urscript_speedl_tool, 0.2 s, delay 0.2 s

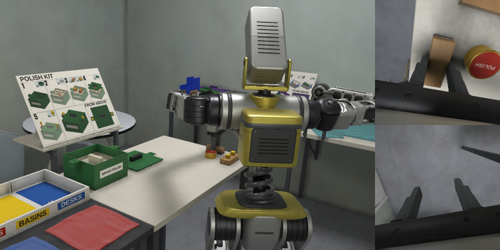R 547 447 1421, 0 100 0, -92 0 40, 60. L 164 584 1677, 0 100 0, -56 0 -83, 33. Base. Camera 610, 1 27 96, 100 -4 0

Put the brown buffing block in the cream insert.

speedl(in_tool([0.000, 0.000, 0.000, 0.00, 0.00, 0.00]), a=5) # right
rq_move(117) # right
speedl(in_tool([-0.006, 0.009, -0.078, 0.00, 0.00, 0.00]), a=5) # left
rq_move(208) # left
set_base([0.000, 0.000, 0.00])
